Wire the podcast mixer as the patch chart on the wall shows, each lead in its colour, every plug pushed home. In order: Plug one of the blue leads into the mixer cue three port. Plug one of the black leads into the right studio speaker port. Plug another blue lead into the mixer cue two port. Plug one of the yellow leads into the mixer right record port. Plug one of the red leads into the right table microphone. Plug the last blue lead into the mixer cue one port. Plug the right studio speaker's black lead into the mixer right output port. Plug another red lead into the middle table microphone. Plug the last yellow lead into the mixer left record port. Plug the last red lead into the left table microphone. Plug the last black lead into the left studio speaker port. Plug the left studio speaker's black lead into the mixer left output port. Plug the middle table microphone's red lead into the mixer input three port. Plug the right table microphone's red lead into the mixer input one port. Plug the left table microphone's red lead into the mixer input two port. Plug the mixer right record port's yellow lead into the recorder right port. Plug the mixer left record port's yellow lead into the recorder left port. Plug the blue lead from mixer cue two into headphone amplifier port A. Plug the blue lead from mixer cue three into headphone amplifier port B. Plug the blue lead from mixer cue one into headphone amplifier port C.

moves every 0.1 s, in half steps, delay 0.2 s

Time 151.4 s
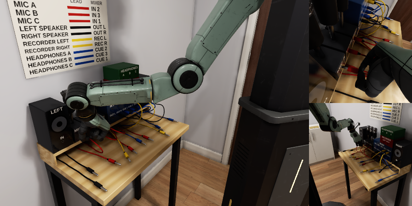C524 R435617421460592505564524573000t521546629i525565631m508554576r486552567e525542404

R476494513512500501500
R476496517507500504500
R478498517505500505500
R478496514503500505500
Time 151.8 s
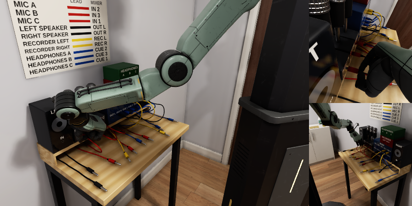C524 R433617422465592518565510575000t521546629i525566632m508554576r486552567e516535400

R478498514501500504500
R481498512
hold
hold
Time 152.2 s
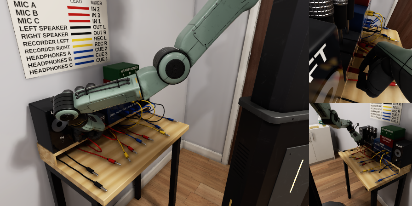C524 R431617424463590521566510575000t518547628i524567632m508554576r486552567e514534400

R483498511t505508497i502489494
R486498509t505502498i501496496m500499505r500498505
R490498506t504496500i500503498m500499510r500499506
R496498501t504493501i500507499m500501509r500496509
R500496498500500500500t505492502i499507500m500500508r500498508
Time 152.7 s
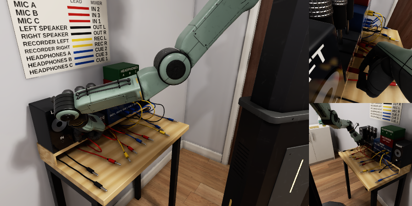C524 R431617424462590521566510575000t518547628i524567632m508553577r486551568e514534400

R505496495t506493502m500499504r500499506
R510492492t506494502i500501500m500499503
R519488490t501499501
R522478485498498500500t499501500i500499500
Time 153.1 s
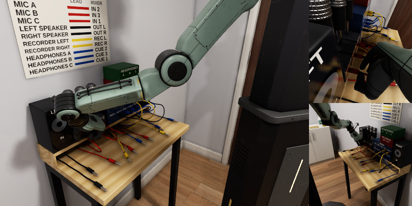C524 R432616423462590521566510575005t522539628i524574631m508553588r487548579e516536400

R527472482498494502500
R531476480493488503500
R534482479489482504500t499501500
R534484475485476503500
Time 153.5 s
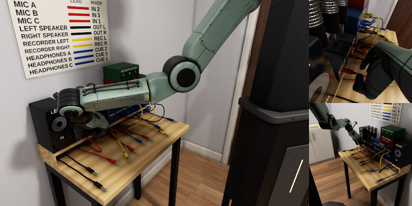C524 R436611420461590519564511576005t523538629i524573631m508552589r486549580e524541400

R535488471481468502500
R536492469479460503500
R536494469480450499500
R532496468481442496500
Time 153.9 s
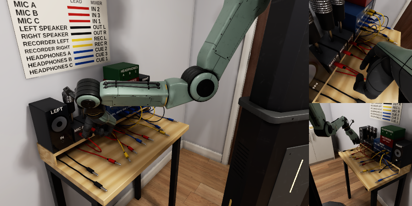C524 R444608413458591501549521585004t522539629i524573631m508552589r486549580e540549403

R524502468486434491500
R515506471492432488500
R510506474499430487500
R510506474501430488500
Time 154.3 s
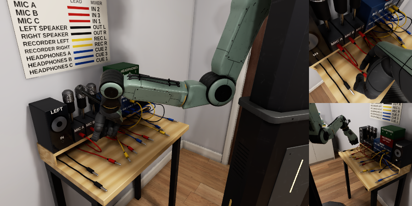C524 R451607405467590472510533594004t522539629i524573631m508552589r486549580e555554407

R508508473503430488500
R506508473505430489500
R504508472507430489500
R502508472508430492500
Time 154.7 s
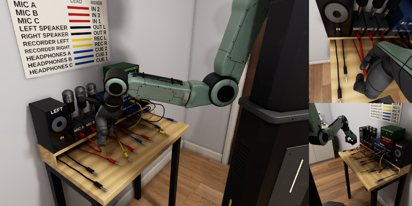C524 R454609398495592462463534587004t522539629i524573631m508552589r486549580e557555408

R502512472510430494500
R501514476511430498500
R497516479511432505500
R492518482510432510500
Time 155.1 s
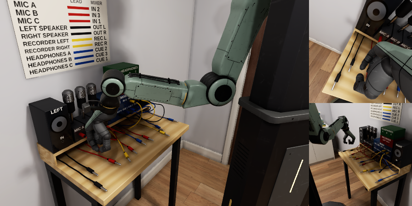C524 R456611392520594472426533558004t522539629i524573631m508552589r486549580e554554407

R491520484507432514500
R489522483504432517500
R489522485502434517500
R491520488500438516500
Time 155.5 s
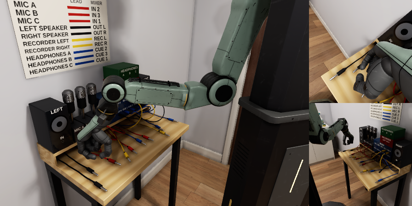C524 R454615389524597492404525514004t522539629i524573631m508552589r486549580e555554407

R491520488498442516500
R490522490496444516500
R489526493495446513500
R489528495493450511500
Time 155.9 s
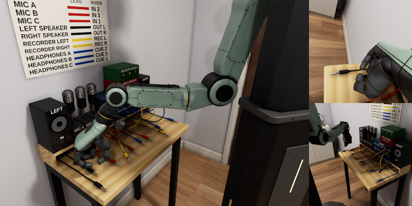C524 R452620386513599503407513467004t522539629i524573631m508552589r486549580e556555408

R486530497491452510500
R488526499492460508500
R494520501495472505500
R498510502498486502500
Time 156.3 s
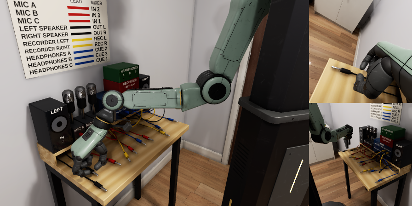C524 R448626385503600502426504432004t522539629i524573631m508552589r486549580e551553410

hold
R500500500
R500502500500500500500
hold
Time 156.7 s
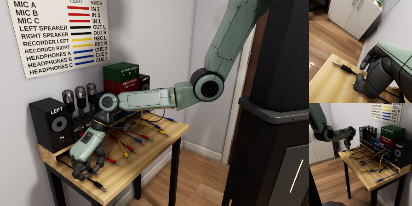C524 R447629385500600500436500423004t522539629i524573631m508552589r486549580e546552411

hold
R505504497
R510510492500498500500
R512520491500496500500
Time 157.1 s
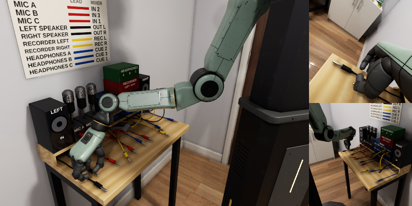C524 R447629385500600500436500423004t522539629i524573631m508552589r486549580e546552411

R510528490500496500500
R508528492
R503520497
R502512498
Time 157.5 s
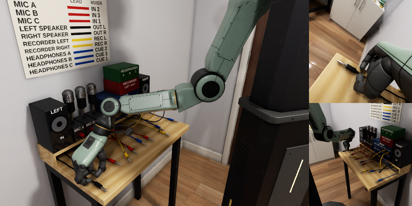C524 R450633383501600500438501422004t522539629i524573631m508552589r486549580e547552411

R500504500
hold
hold
Rt500502500i500498500
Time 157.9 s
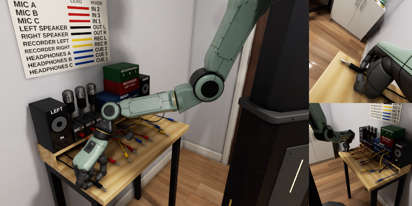C524 R450636382500600500438500422004t522539629i524573630m508552589r486549580e546552410

Rt500505500i500495500
hold
Ri500495500
Rt500503500i500495501
Rt500503500
Rt500501498i500499499
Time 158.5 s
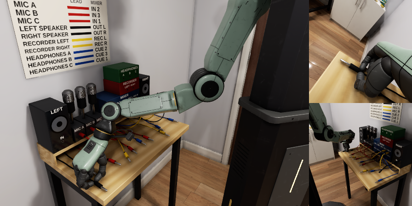C524 R450636382500600500438500422000t522544629i524568630m508552589r486549580e546552410

Rt501507496i501494496m500500497r500500497
Rt501510495i502490495m500500496r500500496
Rt501511495i502490495
Rm500500496r500500497
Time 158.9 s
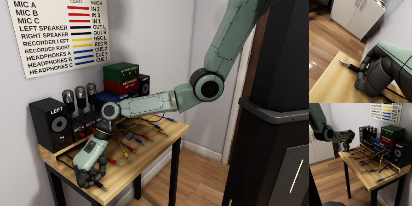C524 R450636382501600500438500422000t522545628i525566630m508552589r486549579e546552410

R502498498m500500496r500500497
R505494497m500500496r500500497
R508486492500504500500m500500496r500501497
R516476483502514498500m500500496r500501497
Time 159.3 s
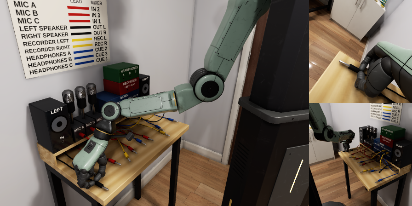C524 R450636382501600500438501422000t522546628i525565630m508553583r487549574e546552410

R524468477503524497500
R523466479503534495500m500501497r500501497
R518470484504542493500
R506476491504548491500
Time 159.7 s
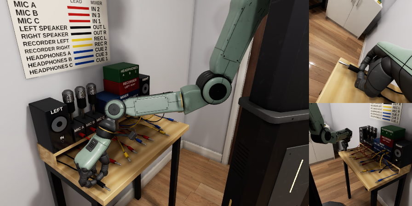C524 R454631379502600501430502428000t522546628i525565630m508553578r486550571e554554409

R492482498502550490500m500501499r500501498
R485484503500552492500
R482486508500558492500
R477486511500560490500
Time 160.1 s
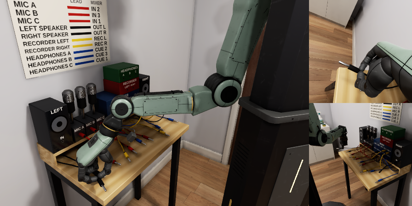C524 R455626377509600502410509457000t522546628i525565630m508554576r486551568e559555408

R475484513498562491500
R473484512496564491500
R473486512494564490500
R472484514494566492500
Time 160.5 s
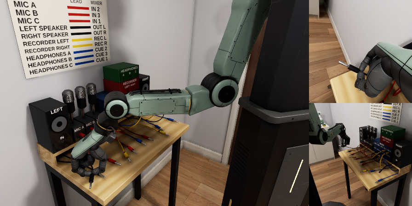C524 R451622379515599495401515501000t522546628i525565630m508554576r486551567e555554406

R476486515491570494500
R480486516489570493500
R479486520488568497500
R479490522488568499500
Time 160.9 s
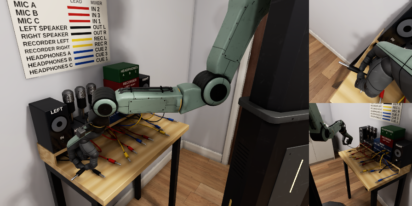C524 R445619381515597480416523549000t522546628i525565630m508554576r486551567e547552403

R479490522485570503500
R481490522485568505500
R481490522486568507500
R479490520488568508500
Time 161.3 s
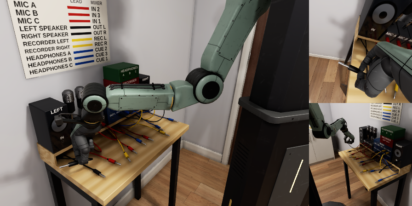C524 R440617385500594465452531582000t522546628i525565630m508554576r486551567e541550402

R481494520490570510500
R481496520489570512500
R485504519489568512500
R487508520491566512500
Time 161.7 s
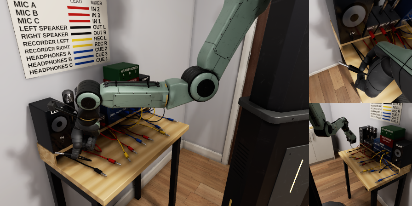C524 R434614390474589462497538592000t522546628i525565630m508554576r486551567e537548402

R488516518495564513500
R486524517497560514500
R486526515501550515500
R487526513504540511500
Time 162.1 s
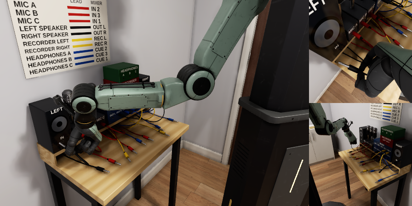C524 R430616395449583476538546580000t522546628i525565630m508554576r486551567e534546401

R488522509505530507500
R490514506503518505500
R495506503502510502500
R500502502
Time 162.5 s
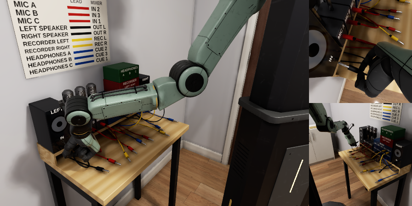C524 R426622399438578496557549565000t522546628i525565630m508554576r486551567e527543398

hold
hold
hold
hold
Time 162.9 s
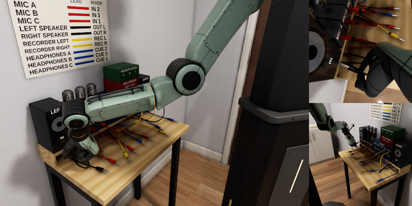C524 R425623399437577499560550563000t522546628i525565630m508554576r486551567e525542397

R498502502
R493504505
R490504506
R488504506
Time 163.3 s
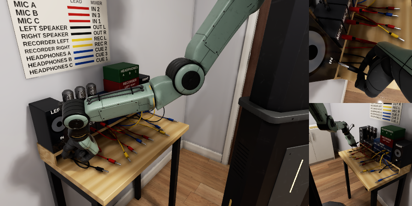C524 R425623400437577499560549563000t522546628i525565630m508554576r486551567e525541397

R488502506
R490498506
R492498506
R494498507
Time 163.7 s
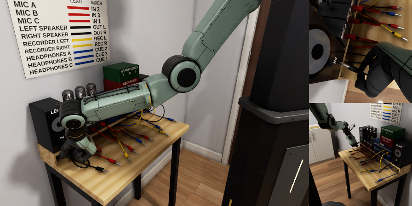C524 R422624401437577499560549563000t522546628i525565630m508554576r486551567e522539397

R495496505498498500500
R497490505498496498500
R500484508497494493500
R502480509495494493500
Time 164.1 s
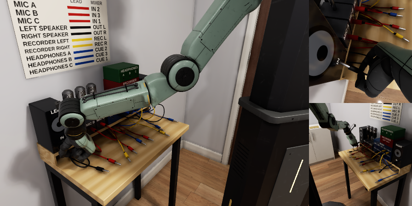C524 R422623402437578498559549564000t521546628i525565630m508554576r486551567e521539398

R502476509495494493500
R504474509495492493500
R502476509496492491500
R501478506496492491500
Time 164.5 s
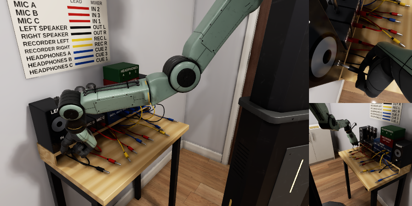C524 R423620402442581493559548565000t521546628i525565630m508554576r486551567e522540399

R499482506497494493500
R501488504499496496500
R500492502
hold
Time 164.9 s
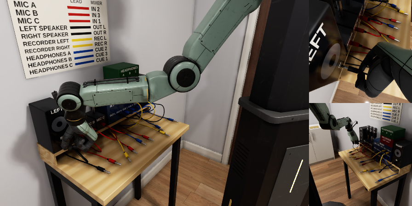C524 R425616403448584488559546567000t521546628i525566631m508554576r486551567e523540401

hold
hold
R497496503502502500500
R493496505506502501500
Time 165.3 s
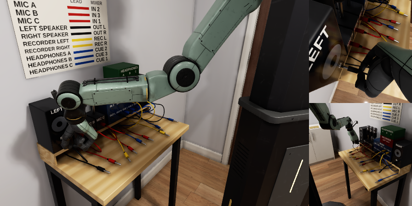C524 R425616404448585488559546567000t521546628i525566631m508554576r486551567e522540401

R486498507509502504500
R482498508509504504500
R481498510509504504500
R478496514507504506500
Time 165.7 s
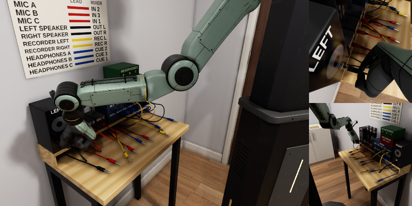C524 R423615405447584492559543568000t521546628i525566631m508554576r486551567e521539400

R476496515505504505500
R476498517505502505500
R478498514
R476496515503502505500
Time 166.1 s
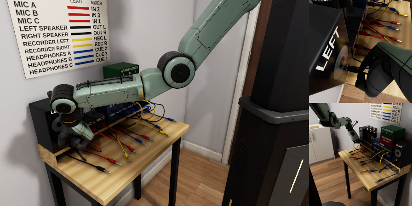C524 R420616406445583498560542568000t521547628i525567631m508554576r486551567e518537399

hold
R478496517
hold
R483498512
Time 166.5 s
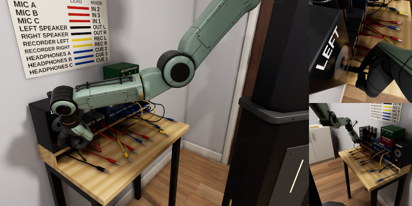C524 R419615407443582500560542568000t519547627i524568631m508554576r486551567e517536399

Rt505508497
R485498511t505504499i502493496m500499503r500499503
R488498509t504497501i500500498m500498509r500499506
R494498507t504493502i500505499m500500509r500499509
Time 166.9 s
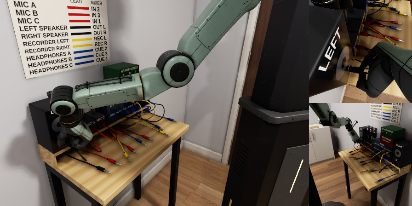C524 R419615407443582500560542568000t518547627i524567631m508554576r486551567e517536399

R499498504t504492502i499506500m500499509r500500508
R504498499t505492503i499506501m500498505r500499506
R507496495t506493502i499502500m499499504r500498504
R512492492t505495502
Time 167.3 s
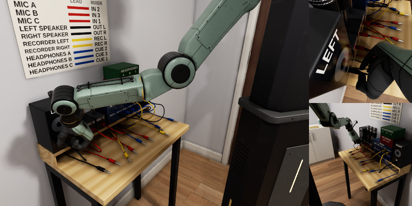C524 R420615407443582500560542568001t519543627i524572631m508553587r486550577e518537399

R521490490t501500500
R529480490500496500500t498502500m500501501
R537474490498492498500
R546472486498482498500
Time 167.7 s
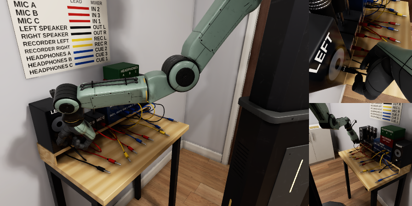C524 R423613405443582499560542568007t524537629i524574631m508552589r487548580e522539399

R552474479497468495500
R555482474496452491500
R556488472496440489500
R549496476496434489500
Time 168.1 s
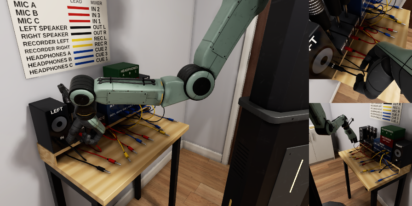C524 R434607401447584487547542578005t522539629i524574631m508552590r487548580e534547401

R539500482499430487500
R531504489501428486500
R527508492503428486500
R522510493507428489500
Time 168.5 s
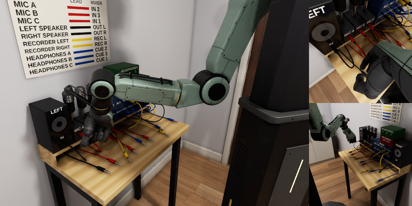C524 R444606395468588464506540591005t522539629i524574631m508553590r487548580e547552404

R522510493507428489500
R520508492509430490500
R520508492510430492500
R520510492512430494500
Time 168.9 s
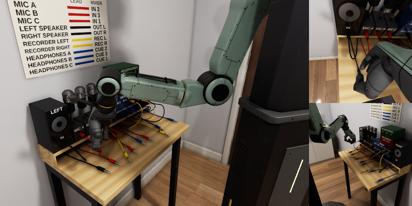C524 R451608393499591459460537584005t522539629i524574631m508553590r487548580e552554406

R515512495511430496500
R511514498513430499500
R503516503511430505500
R497518505510430510500
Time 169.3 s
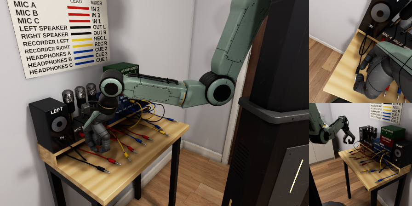C524 R455611392522594473423533555005t522539629i524574631m508553590r487548580e554554407

R493518511507432514500
R493518513505438513500
R491516512503440513500
R491516510501442515500
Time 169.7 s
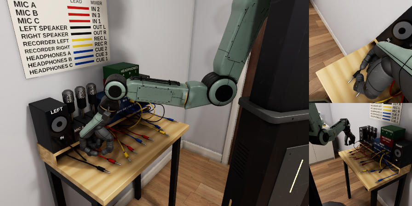C524 R455615395524597493403524509005t522539629i524574631m508553590r487548580e556555409

R491516510499446514500
R491516510499448514500
R489518512497448514500
R487522513495448511500
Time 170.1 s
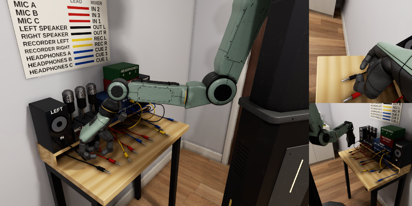C524 R453619397515599503407515467005t522539629i524574631m508553590r487548580e557555411

R482526514495448511500
R479530518494448509500
R479530520492454506500
R481522518494466507500
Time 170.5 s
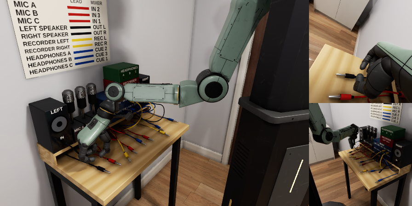C524 R449624400504600503426506433005t522539629i524574631m508553590r487548580e551554413

R487514511497478503500
R495506505498490502500
hold
hold
